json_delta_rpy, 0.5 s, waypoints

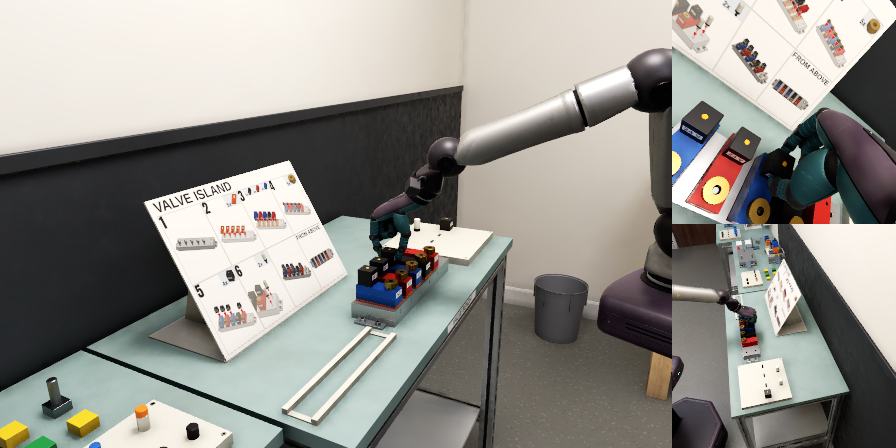R 458 424 96, 1 0 -100, 92 39 1, 14, tips 14 25 124, 15 64 125, 7 45 62, -10 43 56, -22 41 51. Base. Camera -296 1109 472, 77 -56 -29, -60 -80 -3

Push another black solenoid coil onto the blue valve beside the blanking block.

{"arm": {"position": {"x": -1.8, "y": -0.4, "z": -15.2}, "rotation": {"roll": -0.2, "pitch": 0.3, "yaw": 0.0}, "grip": 0.01, "thumb": {"thumb_x": 0.8, "thumb_y": 17.5, "thumb_z": -5.1}, "index": {"index_x": 3.0, "index_y": -16.6, "index_z": -4.8}, "middle": {"middle_x": 0.0, "middle_y": 0.0, "middle_z": -0.1}, "ring": {"ring_x": -0.5, "ring_y": -0.5, "ring_z": 0.6}, "little": {"little_x": 0.4, "little_y": 0.0, "little_z": -0.1}}, "base": {"forward": 0.1, "left": 0.2, "turn_left": 0.0}}
